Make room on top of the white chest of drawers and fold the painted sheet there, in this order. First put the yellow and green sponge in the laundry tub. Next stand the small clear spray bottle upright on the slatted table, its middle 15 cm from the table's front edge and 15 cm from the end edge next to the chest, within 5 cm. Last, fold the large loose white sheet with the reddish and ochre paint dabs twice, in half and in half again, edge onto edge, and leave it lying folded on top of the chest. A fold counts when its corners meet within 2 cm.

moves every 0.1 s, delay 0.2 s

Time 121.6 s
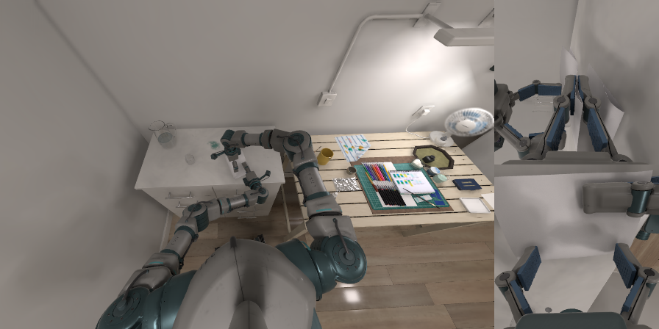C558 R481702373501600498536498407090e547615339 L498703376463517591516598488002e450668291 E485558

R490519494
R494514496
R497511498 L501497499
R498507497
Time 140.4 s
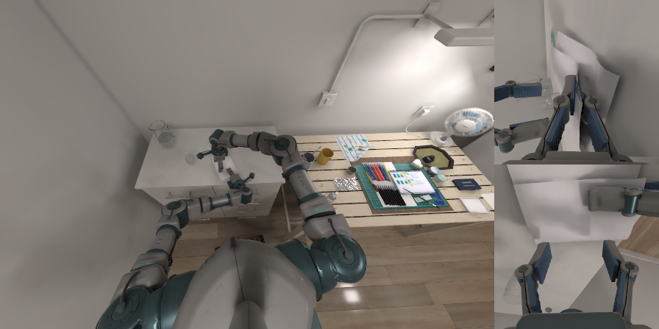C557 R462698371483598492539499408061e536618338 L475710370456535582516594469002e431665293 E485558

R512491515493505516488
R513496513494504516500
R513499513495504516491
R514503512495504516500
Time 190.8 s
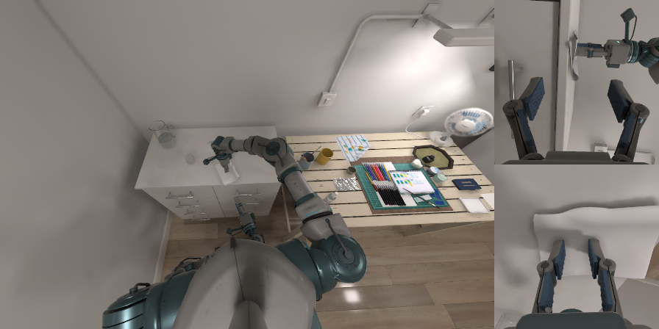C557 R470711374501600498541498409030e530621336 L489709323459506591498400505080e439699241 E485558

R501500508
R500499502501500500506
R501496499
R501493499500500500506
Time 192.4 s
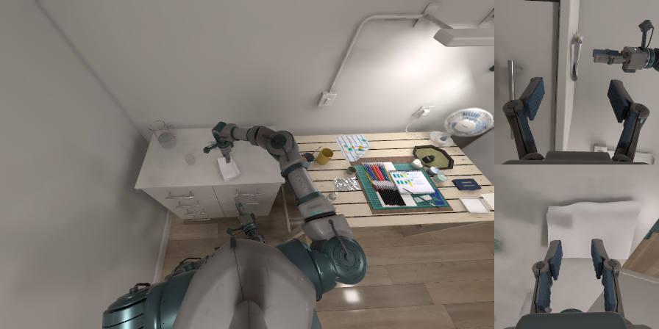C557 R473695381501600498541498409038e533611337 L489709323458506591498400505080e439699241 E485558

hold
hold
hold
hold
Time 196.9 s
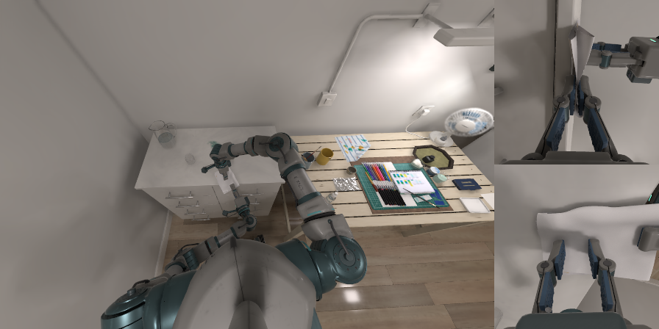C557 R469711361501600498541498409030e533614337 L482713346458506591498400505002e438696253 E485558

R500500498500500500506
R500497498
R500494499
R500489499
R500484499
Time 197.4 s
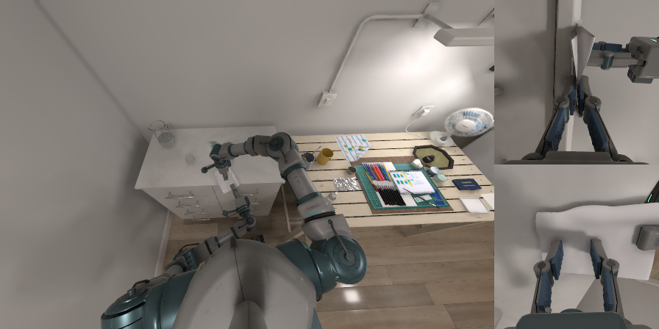C557 R469711361501600498541498409036e533614337 L482713346459506591498400505002e439696253 E485558

R501478499
R503475501
R511476506
R521479511
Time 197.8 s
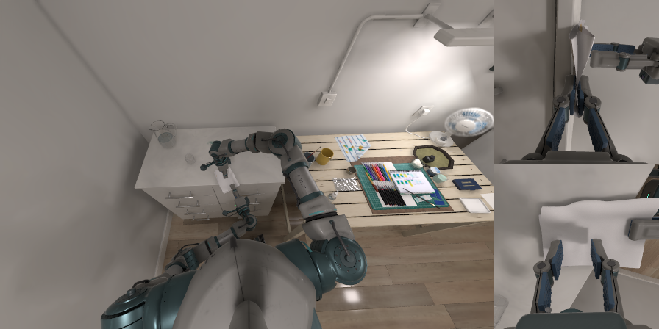C557 R470703361501600498541498409036e534610337 L482713346459505591498400505002e438696253 E485558

R529484516e521489503
R533488519 L500497499
R534489520 L500491499
R533490519 L500485499
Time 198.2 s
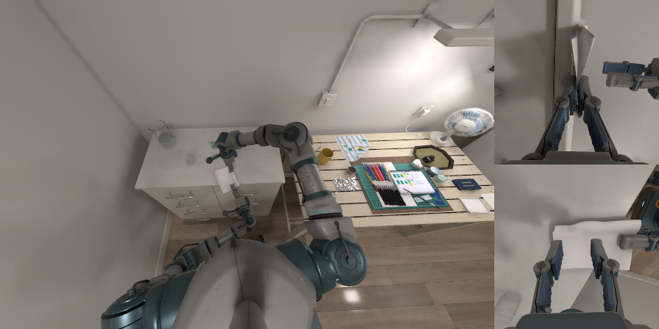C557 R479696367501600498541498409036e542604338 L482713346459505591498400505002e438696253 E485558

R527491516 L500478499
R520493511 L500474498500500501500
R510495505 L499475498497500507500
R503498500 L499480499493501515500
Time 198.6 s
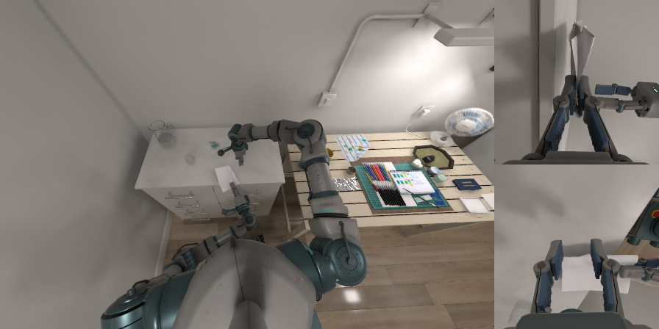C557 R493692375500600498541498409036e554602339 L482704345459506591499400506002e437695253 E485558

L499488499488501527500e495495511
L499495499483502537500e494494514
L499498499481502541500e494494514
L499499499481502541500
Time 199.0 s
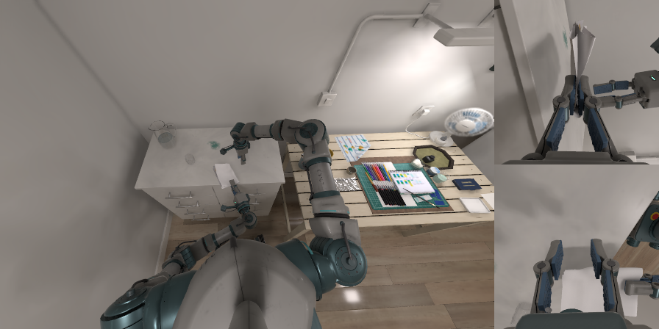C557 R494692376501600498541498409036e555602339 L482699345459506591529406519002e435694256 E485558

L500499499481502542500
L500499499480503542500
R499498499 L500498499480503542500e494491515
L499498499481502542500
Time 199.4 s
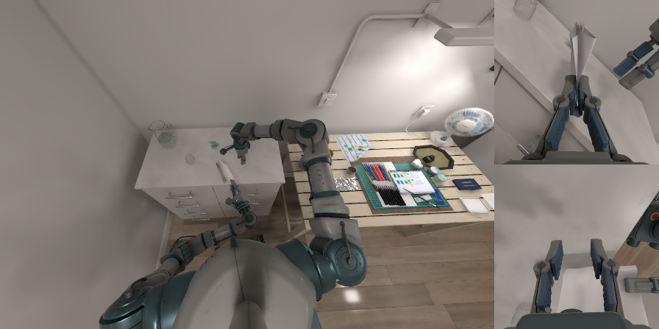C557 R494692376501600498541498409036e555602339 L482699345458505591578450539002e433692261 E485558

L499499499481502542500
L500499499480502542500
L499498499480502542500e495489517
L499498499480502542500
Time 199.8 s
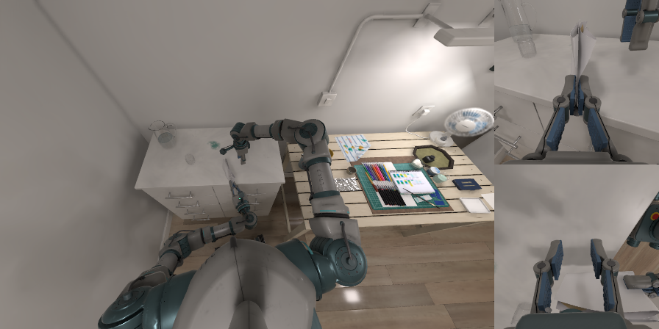C557 R494692376501600498541498409036e555602339 L482699345458505591590519540002e431688266 E485558

L499499499481502541500e498495507
L500499499480503542500
L500499498480503542500
L499499499482502540500
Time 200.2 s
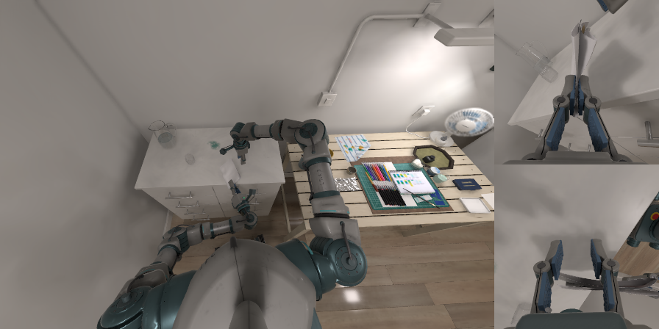C558 R494692376501600498541498409036e555602339 L482699345458505591559578523002e429685272 E485558

L499506499486502531500
L500513499490501521500
L500518499494500512500
L500521499497500505500
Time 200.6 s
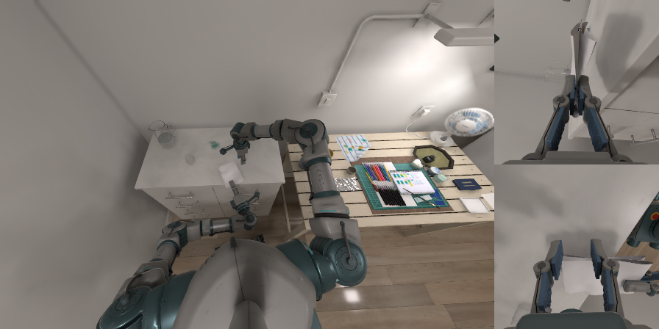C558 R494692376501600498541498409036e555602339 L481701345459505591510599500002e428681276 E485558

L500519499499501502500
L500514498
L500509498
L499505499
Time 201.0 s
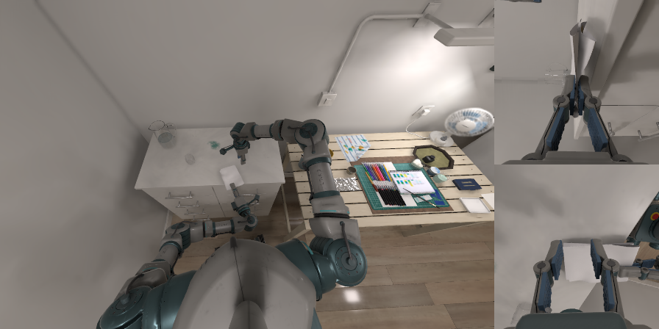C557 R494692376501600498541498409036e555602339 L482710345459504591502600496002e431683275 E485558

L499502499
hold
hold
hold
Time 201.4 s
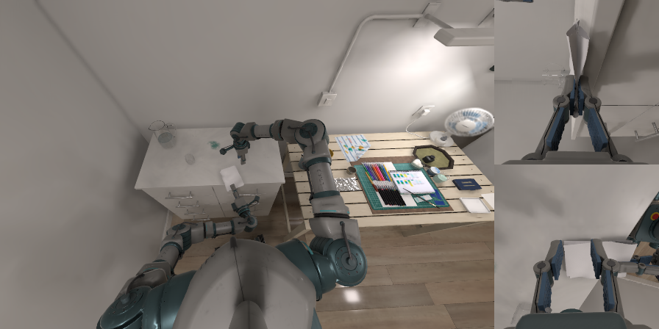C557 R494692376501600498541498409036e555602339 L482713345459505591502600496002e432683274 E485558

R491502491
R480506483500500500495
R470509476
R466512472500500500496
R470516475
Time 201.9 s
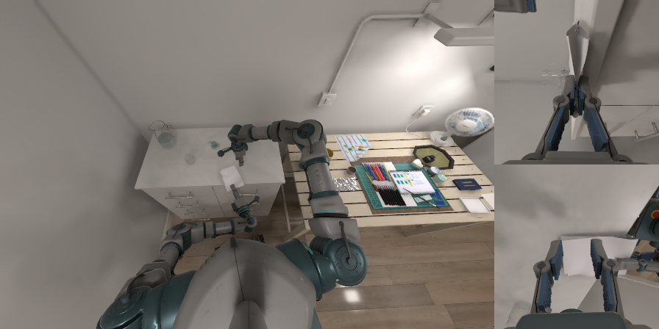C558 R490694372501600498541498409034e552602339 L481713345459505591502600496002e431683274 E485558

R479520482
R489522490e485512498
R496520496e489512499
R500515499e495513500
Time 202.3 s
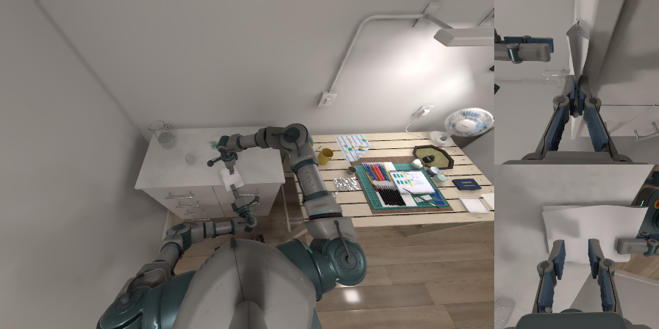C557 R478701363501600498541497409030e542607338 L482713345459505591502600496002e432683275 E485558

R501511499
R501509499
R500509499
R500505499
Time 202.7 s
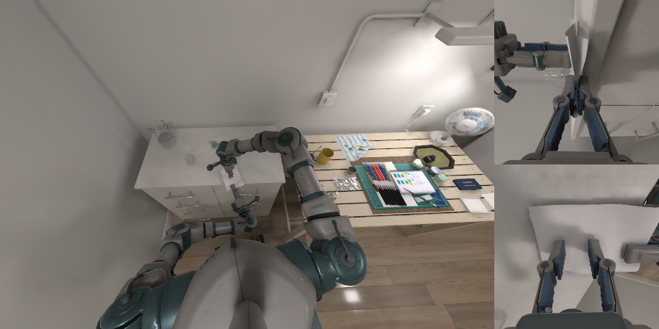C557 R477708362501600498541497409030e540610338 L482712345459505591502600496002e432683274 E485558

L500498499500500500516
L501497498
L501497497500500500535
L501497496
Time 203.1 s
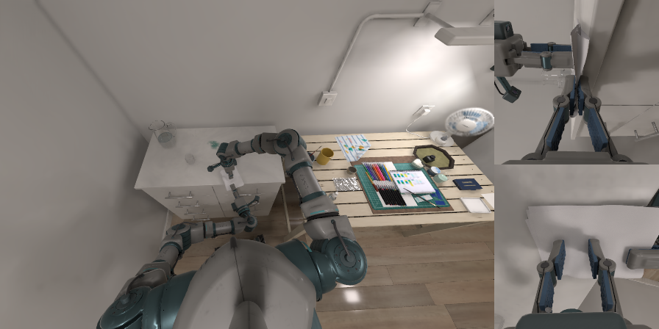C557 R477710362501600498541498409030e539612338 L482712345459505591502600495005e432683275 E485558

L501497495500500500525
L502496493
L504496490500500500516
L507497483
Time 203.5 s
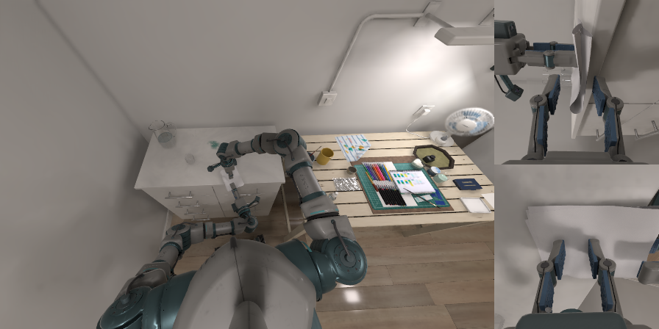C557 R477710362501600498541498409030e539612338 L482711344459505591502600495048e431683275 E485558

R501501500 L510498477501499500511
R503501507 L512497471
R505501514 L512495470500500500509
R506501516 L509494473
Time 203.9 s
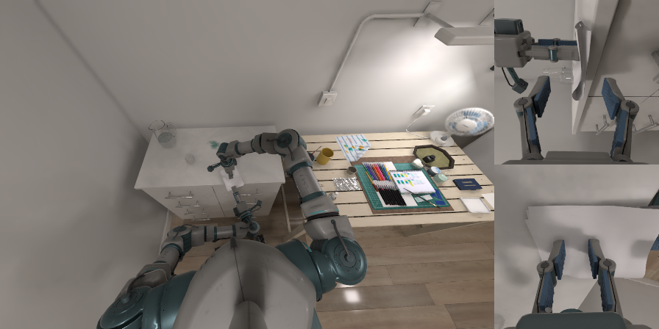C557 R477710362501600498541498409030e539612338 L485710337459505591502600495071e433685273 E485558

R507501517 L506494477
R507500518 L502496487
R507500518 L500498496
R507501517
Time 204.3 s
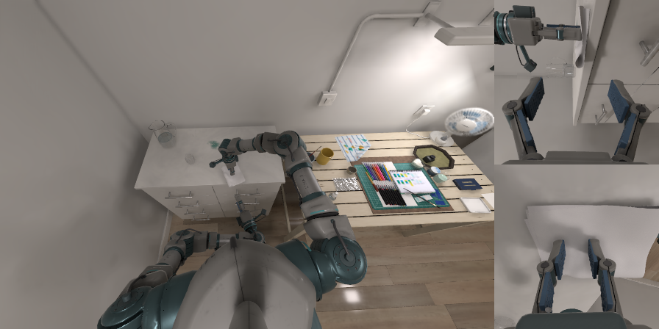C557 R479710369500600497541498409030e540614339 L490708326459505591502600495080e435688269 E485558

R507500517
R506500516
R506500514
R504500508
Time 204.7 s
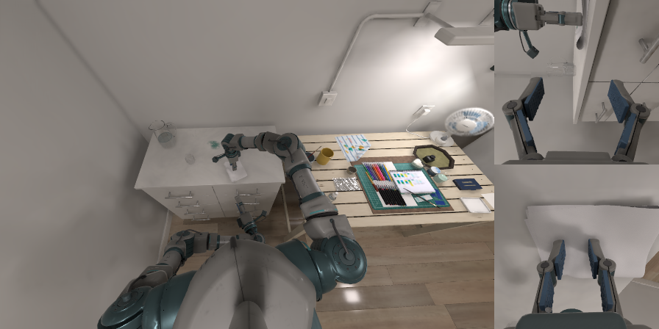C557 R482710377500600497541497409030e540617339 L490708325459505591502600495080e435688269 E485558

R502499503501500500506 L500499499
R500497500
R500494499501500499508
R500491499
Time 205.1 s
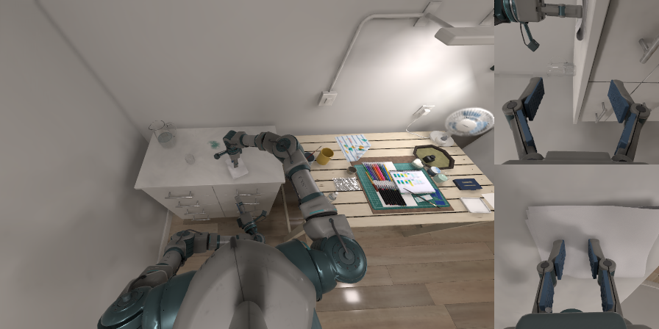C557 R483710381500600498541498409030e539619338 L490708325459505591502600495080e435688269 E485558

R500489499500500500500
R500484498
R501479498
R504477501
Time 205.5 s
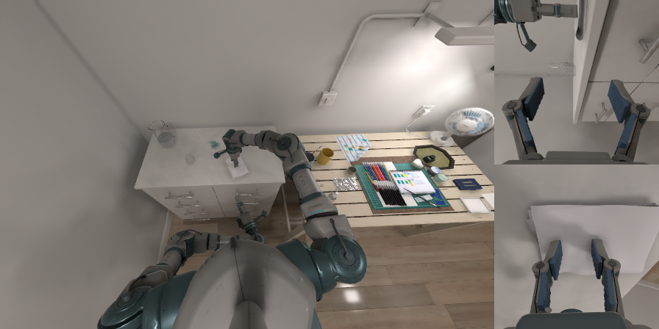C557 R483708381501600498541498409038e540617338 L490708324459505591502600495080e435688269 E485558

R507479504
R515481510
R522484515
R525486517
